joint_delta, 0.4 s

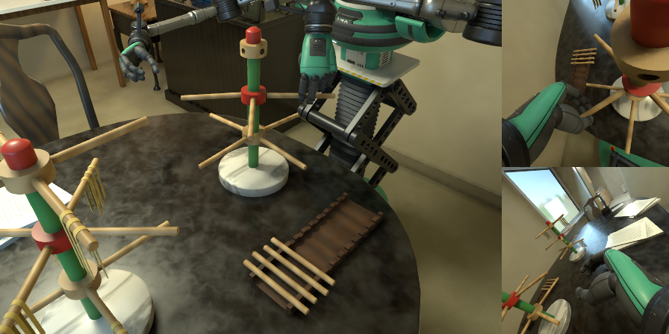R joints 63 50 -52 58 145 -57 -7, 638 -249 220, -11 96 -27, 99 11 1, 30, tips 15 24 124, 24 69 126, 6 69 125, -10 40 67, -21 39 59. L joints 112 51 -93 121 82 -101 116, 436 156 243, -18 -21 -96, -64 -71 28, 8, tips 15 -35 124, 23 -58 125, 6 -58 125, -10 -43 56, -22 -42 51. Torso joints 231. Base. Camera 1019 674 627, -50 -61 -61, -78 63 0

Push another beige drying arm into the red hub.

R500500500500500500500499t500500500i500499500m500500500r500500500l500501500 L499493501492499501499492t500492498i500504498m499504498r500500500l500500500 B500500500
